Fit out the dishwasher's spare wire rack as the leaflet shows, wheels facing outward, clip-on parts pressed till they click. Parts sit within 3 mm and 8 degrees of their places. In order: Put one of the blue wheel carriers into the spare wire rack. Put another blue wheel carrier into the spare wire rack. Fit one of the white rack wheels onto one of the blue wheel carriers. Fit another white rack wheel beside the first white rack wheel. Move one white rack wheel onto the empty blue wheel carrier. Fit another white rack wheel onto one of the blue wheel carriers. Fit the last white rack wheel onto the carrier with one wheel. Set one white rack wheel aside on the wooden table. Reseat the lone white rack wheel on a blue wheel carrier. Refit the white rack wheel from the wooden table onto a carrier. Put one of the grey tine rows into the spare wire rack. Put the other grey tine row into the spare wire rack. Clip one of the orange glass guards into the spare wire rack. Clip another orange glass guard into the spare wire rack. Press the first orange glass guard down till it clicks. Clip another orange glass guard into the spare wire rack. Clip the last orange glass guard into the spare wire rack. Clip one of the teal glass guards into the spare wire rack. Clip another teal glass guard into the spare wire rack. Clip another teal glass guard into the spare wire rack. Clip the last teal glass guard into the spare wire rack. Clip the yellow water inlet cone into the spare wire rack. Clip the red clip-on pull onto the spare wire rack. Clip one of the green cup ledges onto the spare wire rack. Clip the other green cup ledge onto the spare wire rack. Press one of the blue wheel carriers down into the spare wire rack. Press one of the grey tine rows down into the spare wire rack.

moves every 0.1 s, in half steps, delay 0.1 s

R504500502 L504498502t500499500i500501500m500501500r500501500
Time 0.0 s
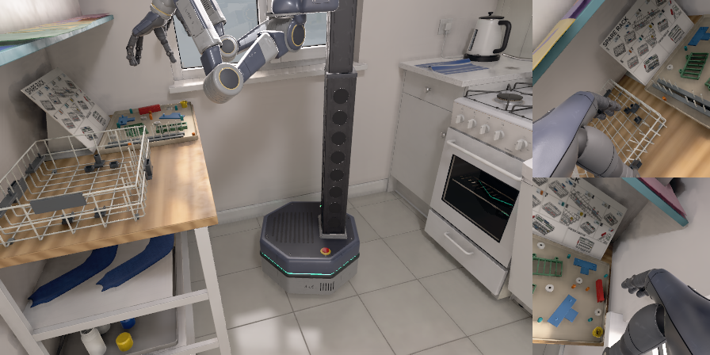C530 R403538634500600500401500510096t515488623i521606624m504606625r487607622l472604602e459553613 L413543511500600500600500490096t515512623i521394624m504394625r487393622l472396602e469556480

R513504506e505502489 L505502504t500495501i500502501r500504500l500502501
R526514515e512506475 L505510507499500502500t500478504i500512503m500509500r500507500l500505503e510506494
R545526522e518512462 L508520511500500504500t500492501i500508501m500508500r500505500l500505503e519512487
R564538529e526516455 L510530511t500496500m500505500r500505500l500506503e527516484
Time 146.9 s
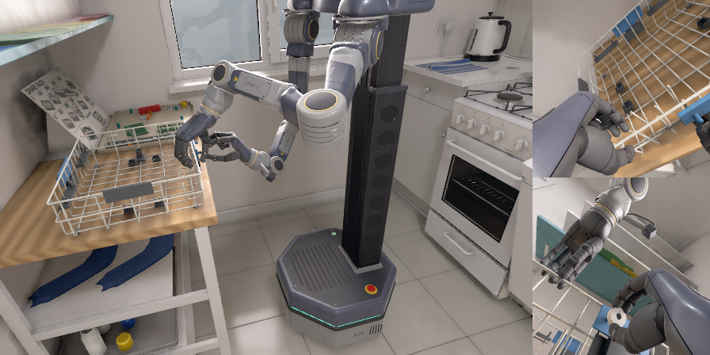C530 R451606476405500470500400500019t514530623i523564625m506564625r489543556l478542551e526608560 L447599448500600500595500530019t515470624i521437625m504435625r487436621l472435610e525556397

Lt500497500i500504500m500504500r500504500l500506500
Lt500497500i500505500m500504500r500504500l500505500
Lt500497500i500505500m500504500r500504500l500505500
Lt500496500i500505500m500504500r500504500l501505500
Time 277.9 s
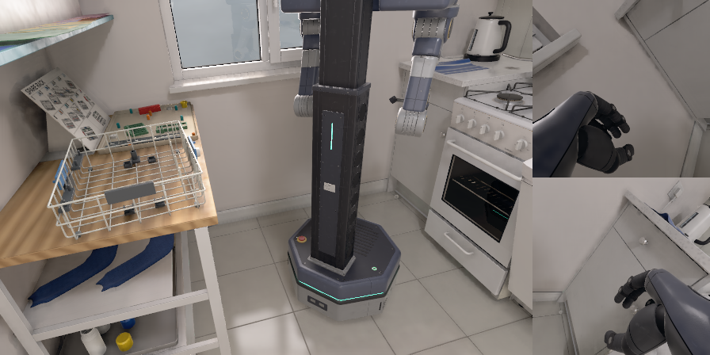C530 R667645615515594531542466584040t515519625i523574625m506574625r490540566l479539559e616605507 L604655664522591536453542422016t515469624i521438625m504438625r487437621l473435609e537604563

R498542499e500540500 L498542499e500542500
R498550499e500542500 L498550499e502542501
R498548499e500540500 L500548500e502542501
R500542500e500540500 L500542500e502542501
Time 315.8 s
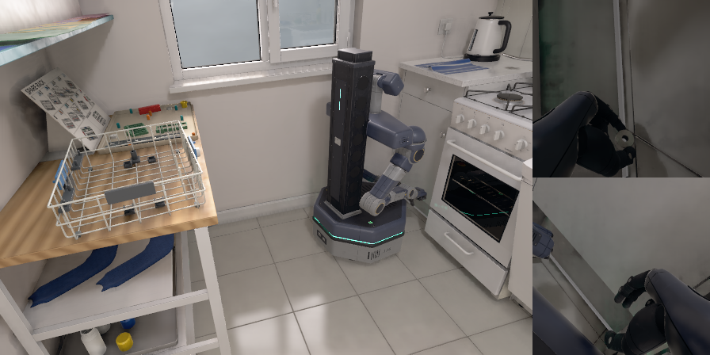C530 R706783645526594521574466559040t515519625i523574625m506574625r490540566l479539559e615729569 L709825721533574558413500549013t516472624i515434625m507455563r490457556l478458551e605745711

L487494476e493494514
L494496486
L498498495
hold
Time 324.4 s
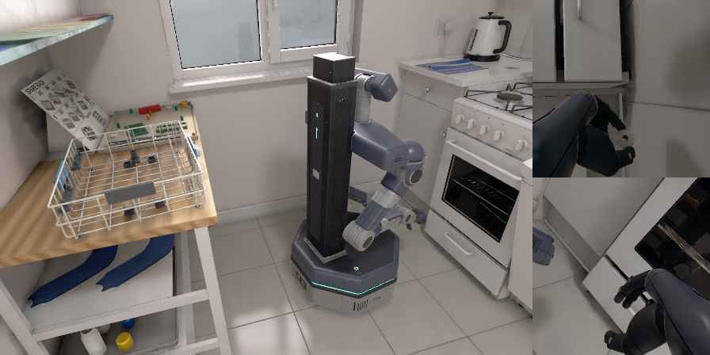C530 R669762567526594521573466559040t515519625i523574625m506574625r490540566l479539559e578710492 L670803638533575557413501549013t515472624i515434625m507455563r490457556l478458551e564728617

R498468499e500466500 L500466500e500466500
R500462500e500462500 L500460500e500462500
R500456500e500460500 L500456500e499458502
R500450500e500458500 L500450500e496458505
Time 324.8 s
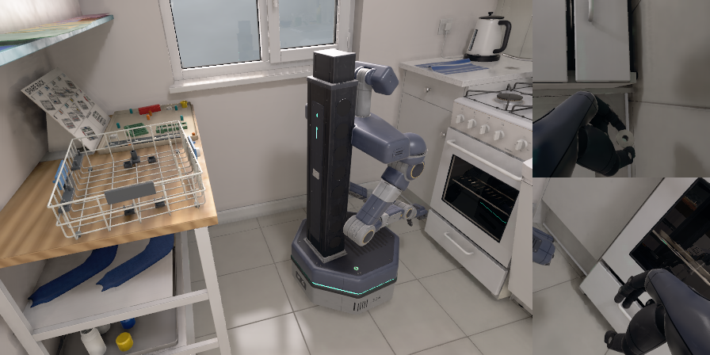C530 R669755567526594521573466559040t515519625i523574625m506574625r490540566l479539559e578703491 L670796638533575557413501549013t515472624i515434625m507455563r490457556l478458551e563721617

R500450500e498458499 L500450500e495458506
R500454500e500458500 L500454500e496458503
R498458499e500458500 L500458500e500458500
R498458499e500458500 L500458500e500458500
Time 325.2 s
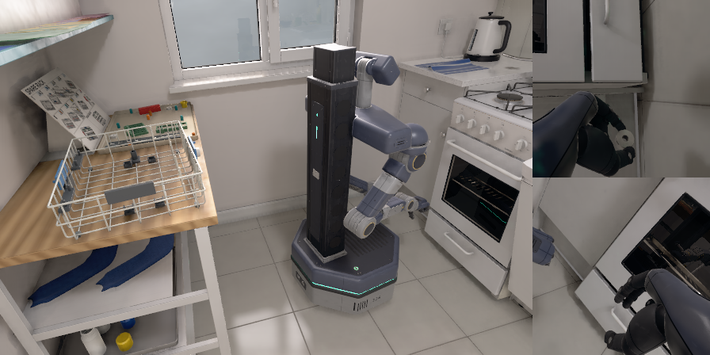C530 R669744567526594521573466559040t515519625i523574625m506574625r490540566l479539559e578694491 L670786638533575557413501549013t515472624i515434625m507455563r490457556l478458551e563712618

R500458500e500458500 L500456500e500458500
R500458500e500458500 L498456499e498458499
R500460500e500458500 L498460499e501458498
R498460499e500458500 L499460502e501458498
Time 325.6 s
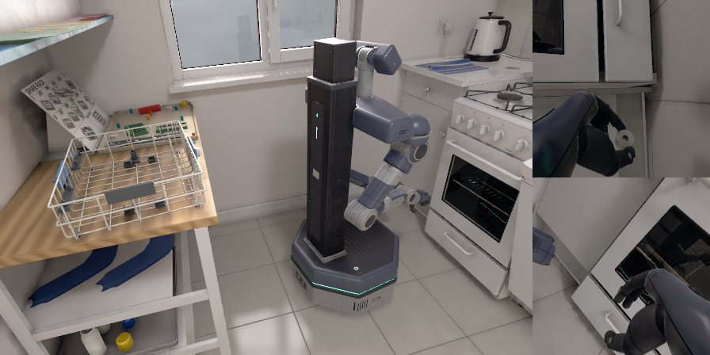C530 R669735567526594521573466559040t515519625i523574625m506574625r490540566l479539559e578685491 L670776638533575557413501549013t515472624i515434625m507455563r490457556l478458551e563702618

R498456499e500458500 L500456500e500458500
R500458500e500458500 L500458500e500458500
R500458500e500458500 L500458500e500458500
R500458500e500458500 L500458500e500458500
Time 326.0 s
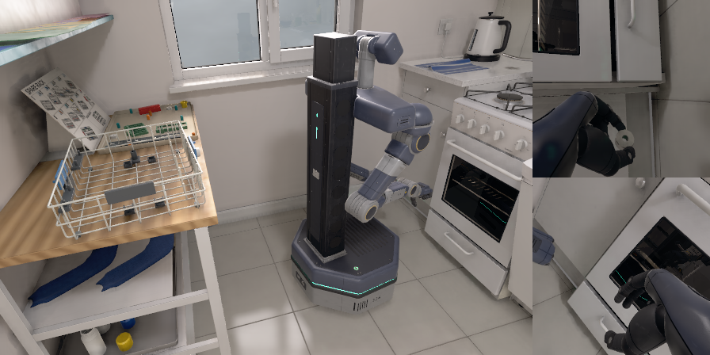C530 R669726567526594521573466559040t515519625i523574625m506574625r490540566l479539559e578675491 L670767638533575557413501548013t515472624i515434625m507455563r490457556l478458551e563693618

R498456499e500458500 L500454500t502491497e499458502
R498458499e500458500 L500458500e499458502
R500460500e500460500 L500460500e500460500
R500460500e500460500 L500460500e501460498
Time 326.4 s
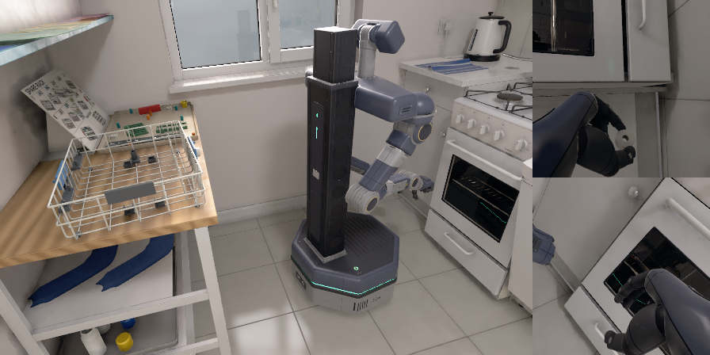C530 R669716567526594521573466559040t515519625i523574625m506574625r490540566l479539559e578666491 L670758638533575557413501548013t516472624i515434625m507455563r490457556l478458551e563684618

R500460500e500460500 L500460500e501460498
R498460499e500460500 L500460500e501460498
R501460498e500460500 L498460499e500460500
R501456498e500458500 L499456497e499458502
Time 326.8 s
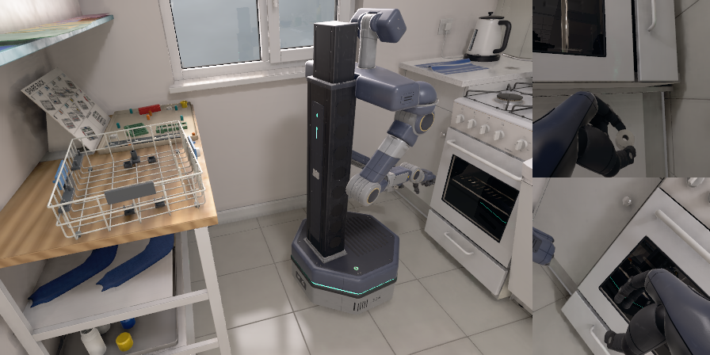C530 R669708567526594521573466559040t515519625i523574625m506574625r490540566l479539559e578657491 L670750638533575557413501548013t517472624i515434625m507455563r490457556l478458551e563675618

R500458500e500458500 L500458500e500458500
R497458501e500458500 L500456500t499491498e500458500
R498460499e500458500 L500458500e501458498
R498458499e500458500 L500458500e500458500
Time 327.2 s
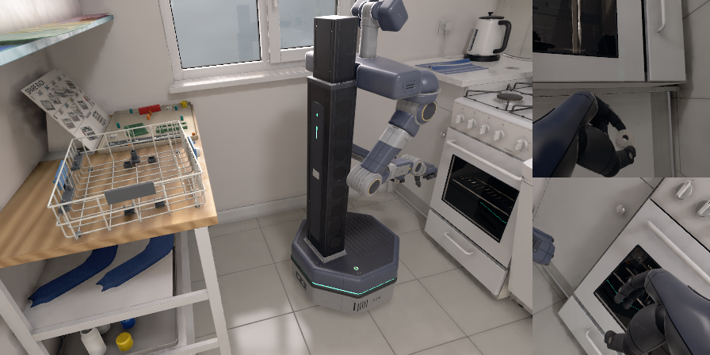C530 R669699567526594521573466559040t515519625i523574625m506574625r490540566l479539559e578648491 L670740638533575557413501548013t517472624i515434625m507455563r490457556l478458551e563666618

R500458500e500460500 L500458500e500458500
R500456500e500460500 L498456499e499458502
R500458500e500458500 L498458499e500458500
R498456499e500458500 L500458500e500458500
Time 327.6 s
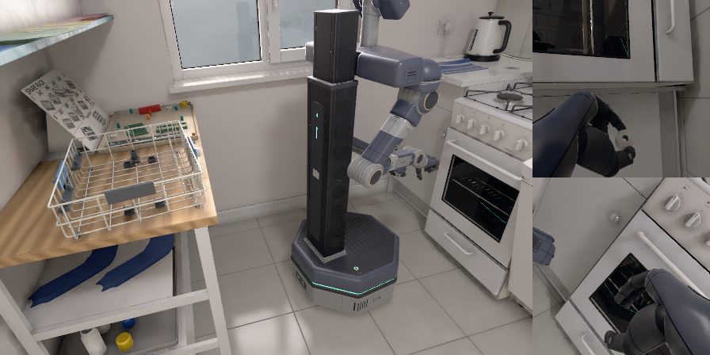C530 R669689567526594521573466559040t515519625i523574625m506574625r490540566l479539559e578639491 L670731638533575557413501548013t516472624i515434625m507455563r490457556l478458551e563657618

R498458499e500458500 L500458500e500460500
R500460500e500460500 L500458500e500460500
R500460500e500460500 L498458499e500460500
R500460500e500460500 L500460500e501460498
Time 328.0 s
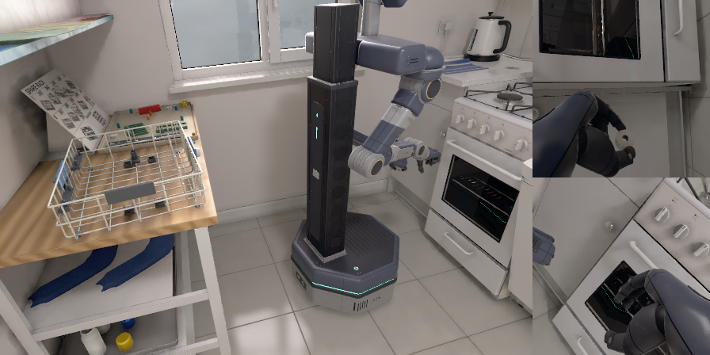C530 R669680567526594521573466559040t515519625i523574625m506574625r490540566l479539559e578630491 L670722638533575557413501549013t516472624i515434625m507455563r490457556l478458551e563648618

R498458499e500458500 L500460500e500460500
R498458499e500458500 L500458500e500460500
R498460499e500460500 L498458499e500460500
R500464500e500460500 L498464499e501460498
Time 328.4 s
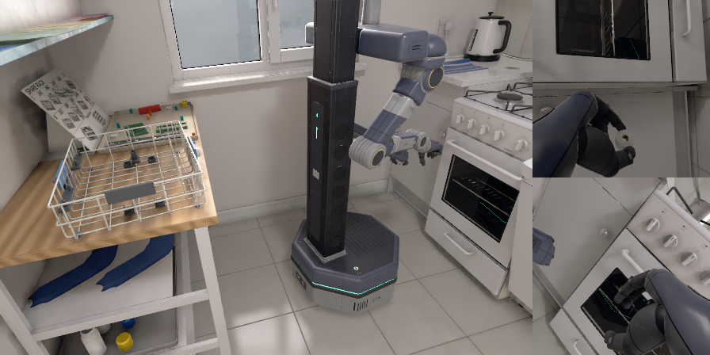C530 R669671567526594521573466559040t515519625i523574625m506574625r490540566l479539559e578621491 L671713638533575557413501549013t516472624i515434625m507455563r490457556l478458551e563639618

R500470500e502460501 L500470500e505460494
R501476498e503468499 L500476500e506468492
R501482498e501478498 L500482500e502480496
R498488499e500490500 L500488500e500490500
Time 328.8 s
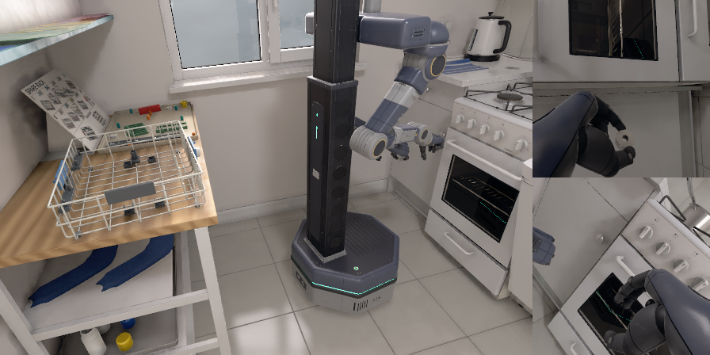C530 R669665567526594521573466559040t515519625i523574625m506574625r490540566l479539559e578613492 L670707638533575557413501549013t516472624i515434625m507455563r490457556l478458551e564631617

hold
hold
hold
R500492500 L498492499
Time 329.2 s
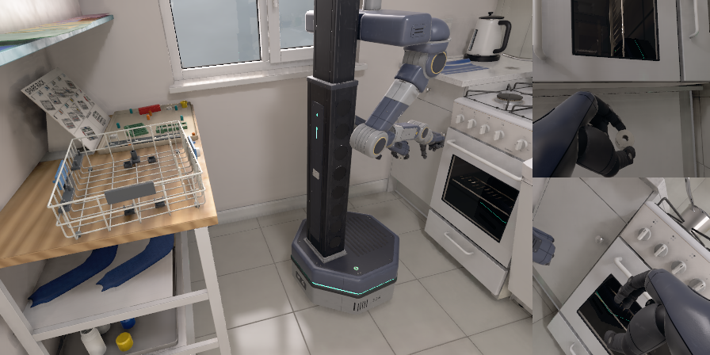C530 R669664567526594521573466559040t515519625i523574625m506574625r490540566l479539559e578612491 L671705638533575557413501549013t516472624i515434625m507455563r490457556l478458551e564630617

R500480500e500482500 L498480499e499482502
R498466499e500464500 L498466499e501464498
R498454499e500456500 L500454500e499456502
R498448499e498458499 L500448500e495458506
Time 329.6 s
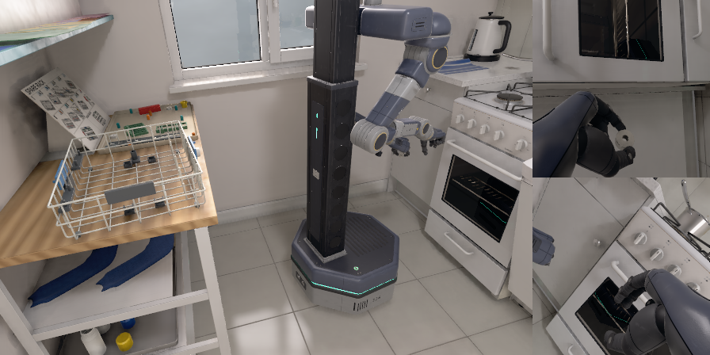C530 R669658567526594521573466559040t515519625i523574625m506574625r490540566l479539559e578608491 L670700638533575557413502548013t516472624i515434625m507455563r490457556l478458551e563626617

R500452500e500460500 L498452499e496460505
R500458500e500460500 L498458499e499460502
R498460499e500460500 L500460500e500460500
R498462499e500460500 L500460500e501460498
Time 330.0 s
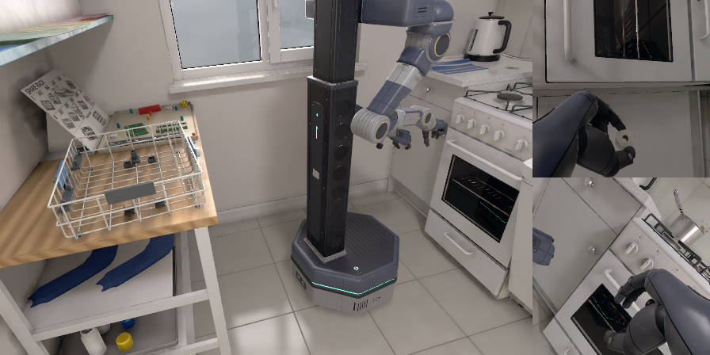C530 R669648567526594521573466559040t515519625i523574625m506574625r490540566l479539559e578599491 L670690638533575557413501548013t516472624i515434625m507455563r490457556l478458551e563617618

R498462499e500460500 L500460500e501460498
R500466500e502460501 L498466499e504460497
R500478500e502468501 L498478499e505468494
L500492500
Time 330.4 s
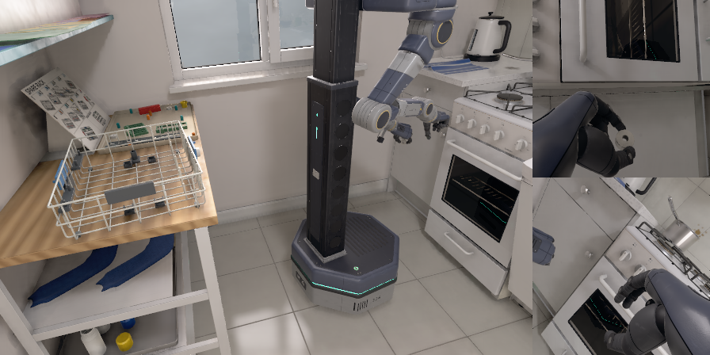C530 R669640567526594521573466559040t515519625i523574625m506574625r490540566l479539559e578590491 L670682638533575557413501548013t516472624i515434625m507455563r490457556l478458551e563608617

hold
hold
hold
hold
B500500501
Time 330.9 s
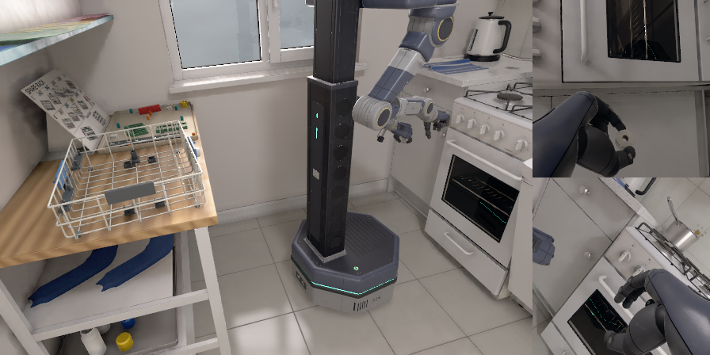C530 R669640567526594521573466559040t515519625i523574625m506574625r490540566l479539559e578588492 L670682638533575557413501549013t516472624i515434625m507455563r490457556l478458551e564606617

B500500503
B500500507
B499499512
B499499516
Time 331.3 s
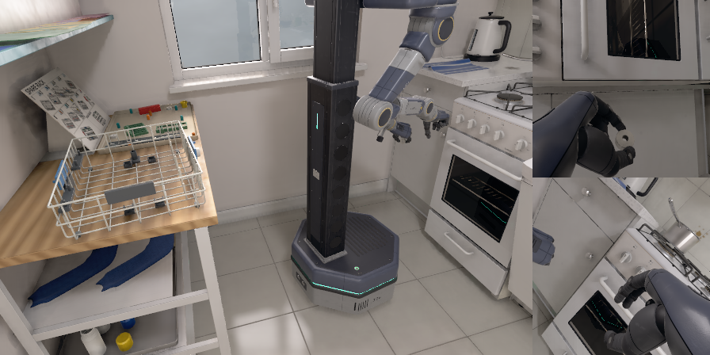C530 R669640569526594522573466560040t515519625i523574625m506574625r490540566l479539559e579588491 L669682639532575558412501547013t516472624i515434625m507455563r490457556l478458551e563606617

B499498519
B499498523
B499498527
B499498531
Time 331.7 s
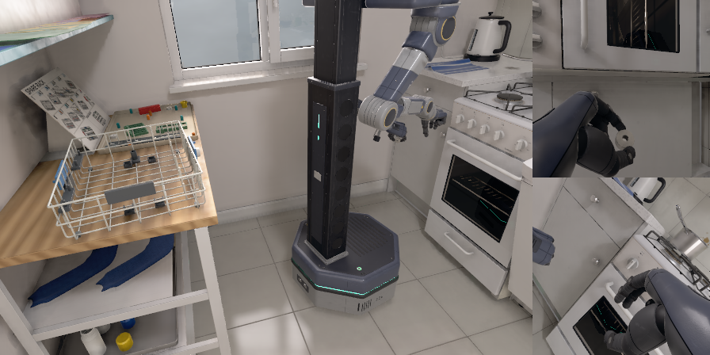C530 R668640573525594523569466564040t515519625i523574625m506574625r490540566l479539559e582588490 L664682644528575560409501541013t516472624i515434625m507455563r490457556l478458551e559606614

B499498535
B498497538
B498497542
B498497545
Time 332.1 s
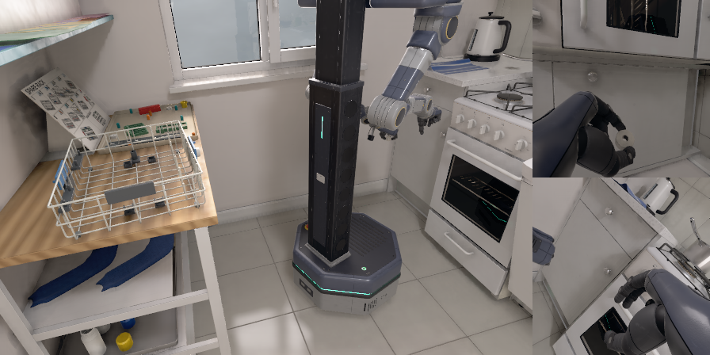C530 R665640581522594526561466572040t515519625i523574625m506574625r490540566l479539559e589588490 L654682651522575562405501531013t516472624i515434625m507455563r490457556l478458551e553606610

B498497548
B498496552
B498496555
B497496558
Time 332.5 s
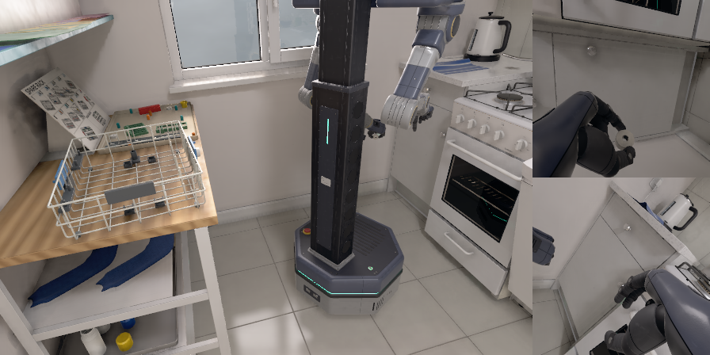C530 R660640591518594529550466580040t515519625i523574625m506574625r490540566l479539559e598588489 L638682658512575565401501517013t516472624i515434625m507455563r490457556l478458551e546606604

B497495561
B497495564
B497495566
B497495569
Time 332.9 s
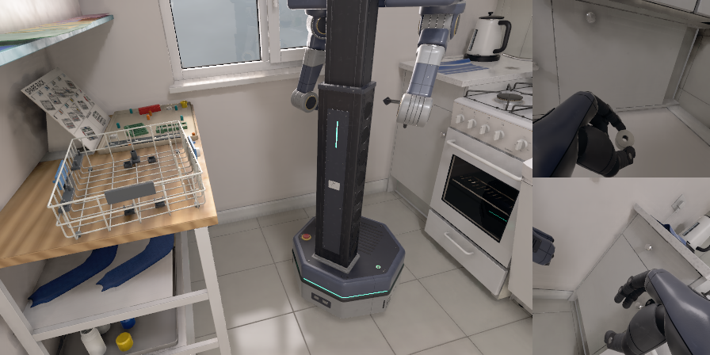C530 R652640603512594532534466588040t515519625i523574625m506574625r490540566l479539559e610588491 L618682664500575566400501498013t516472624i515434625m507455563r490457556l478458551e537606594

B497495571
B497495573
B497494576
B497494578
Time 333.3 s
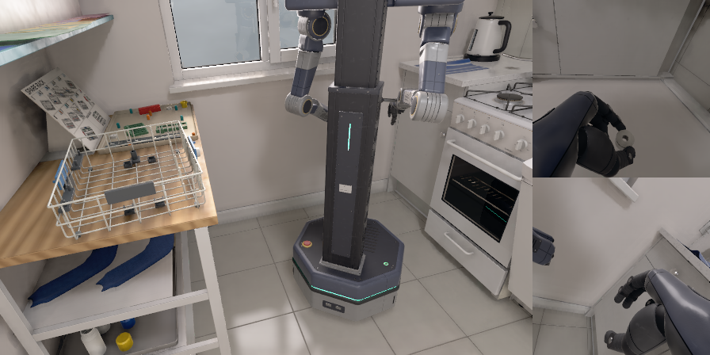C530 R640640614505594533514466593040t515519625i523574625m506574625r490540566l479539559e623588496 L593682667485575565403501476013t516472624i515434625m507455563r490457556l478458551e530606580

B497494579
B497494580
B497494582
B497494584
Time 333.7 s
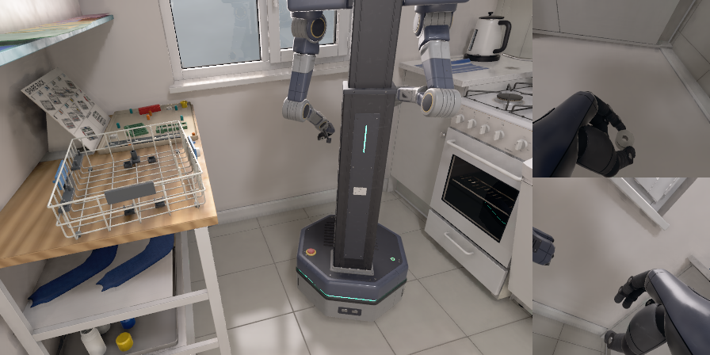C530 R624640623497594534491466594040t515519625i523574625m506574625r490540566l479539559e637588504 L566682663470575559412501453013t516472624i515434625m507455563r490457556l478458551e526606564

B496494585
B496494585
B497494586
B497494587
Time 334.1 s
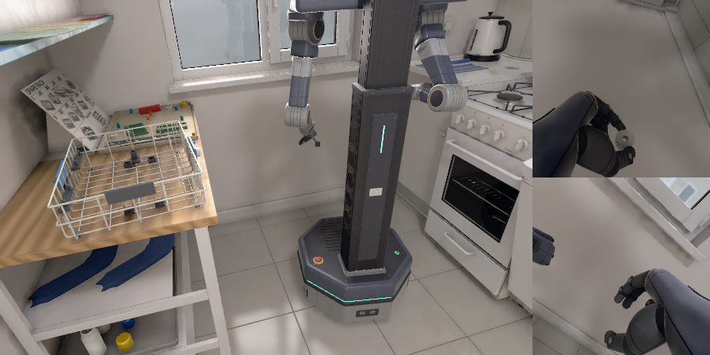C530 R605640628488594532467466588040t515519625i523574625m506574625r490540566l479539559e648588516 L539682652456575549427502432013t516472624i515434625m507455563r490457556l478458551e525606546

B496493587
B496493587
B497494587
B497494587
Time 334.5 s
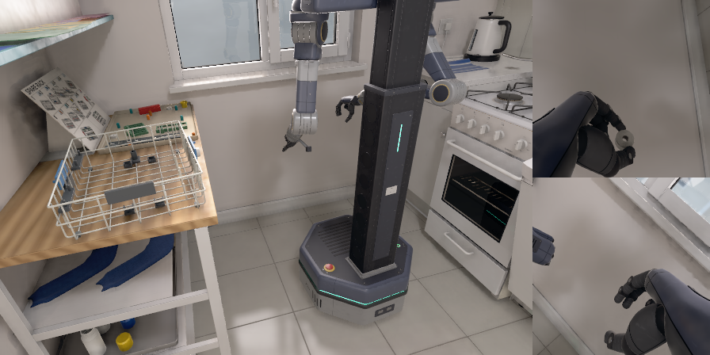C530 R585640628480594527445466576040t515519625i523574625m506574625r490540566l479539559e656588532 L515682633444575536447501415013t516472624i515434625m507455563r490457556l478458551e530606528

B496493587
B496493587
B497494586
B497494584
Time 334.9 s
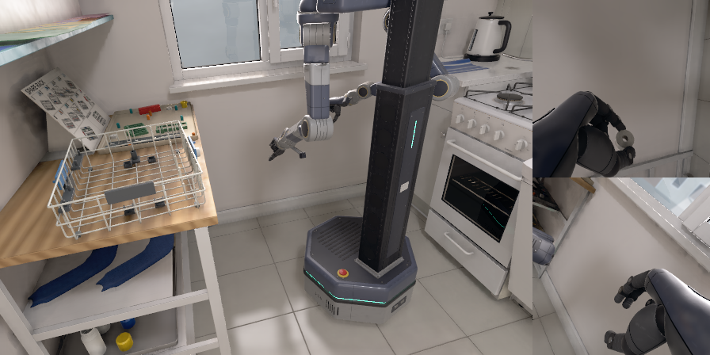C530 R566640623474594521427466559040t515519625i523574625m506574625r490540566l479539559e660588549 L497682609437575520471501404013t516472624i515434625m507455563r490457556l478458551e539606511

B497494583
B497494582
B496494581
B496494579
